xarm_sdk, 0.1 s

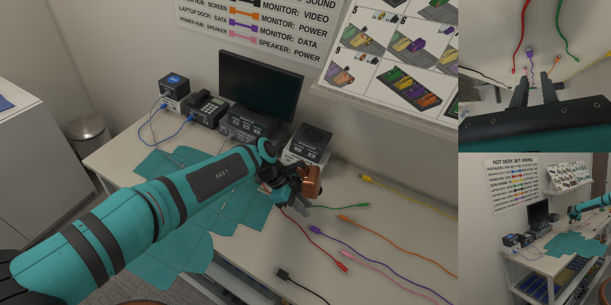R 677 -138 907, 22 -71 -67, 96 29 1, 23. Camera 226 -213 1555, 53 43 -73, 66 -76 3
arm.set_servo_cartesian([676.6, -137.6, 906.8, 179.3, 48.2, 106.4])
arm.set_gripper_position(175)

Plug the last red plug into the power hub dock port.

arm.set_servo_cartesian([652.2, -175.8, 906.4, 180.6, 49.8, 91.9])
